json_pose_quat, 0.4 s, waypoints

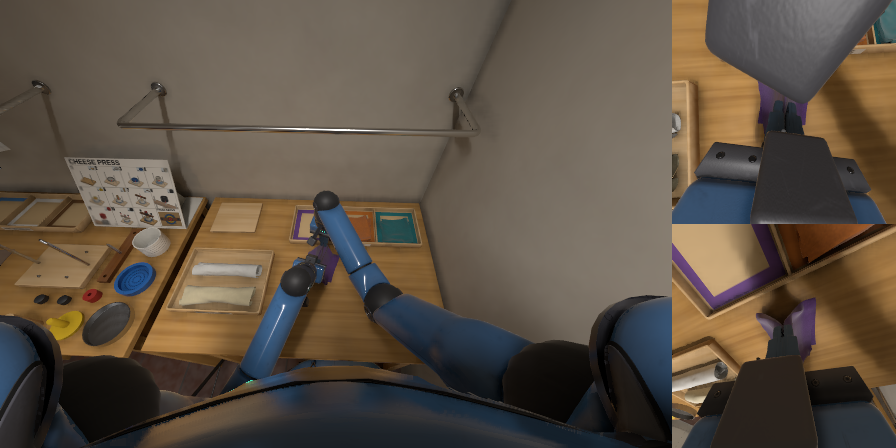R 555 28 108, 2 7 -100, -30 -95 -7, 3. L 464 59 115, 62 -14 -77, -30 -95 -7, 6. Base. Camera 104 -2 832, 59 -2 -80, -3 -100 0
{"right": {"position": [0.555, 0.028, 0.108], "rotation": [0.035, -0.988, 0.152, -0.005], "gripper": 0.003}, "left": {"position": [0.464, 0.059, 0.115], "rotation": [0.021, 0.929, -0.156, 0.336], "gripper": 0.006}, "base": [0.000, 0.000, 0.000]}

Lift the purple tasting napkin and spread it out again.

{"right": {"position": [0.558, 0.020, 0.144], "rotation": [0.082, -0.957, 0.277, -0.022], "gripper": 0.000}, "left": {"position": [0.477, 0.072, 0.151], "rotation": [0.016, 0.893, -0.290, 0.344], "gripper": 0.003}}
